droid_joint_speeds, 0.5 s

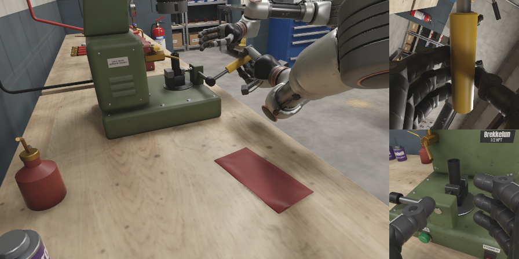R joints 41 69 -35 86 146 -42 18, 683 -429 188, 66 74 -12, 75 -67 0, 40, tips 0 -29 145, 23 28 147, 0 28 147, -23 28 146. L joints 86 -5 -126 80 -49 -46 -10, 563 -286 155, 52 -86 4, 28 21 94, 15, tips 0 26 145, 23 -10 146, 0 -8 146, -23 -5 145. Torso joints 731. Camera 618 539 368, 12 -87 -48, -99 -11 -5

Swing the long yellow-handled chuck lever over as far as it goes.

[-0.01, -0.01, 0.00, -0.01, 0.00, 0.00, -0.01, 0.68, 0.000, 0.000, 0.000, 0.000, 0.000, 0.000, 0.000, 0.000, 0.000, 0.000, 0.000, 0.000, -0.17, 0.00, 0.06, -0.12, -0.18, 0.04, -0.34, 1.00, 0.000, 0.000, 0.000, 0.000, 0.000, 0.000, 0.000, 0.000, 0.000, 0.000, 0.000, 0.000, 0.005]
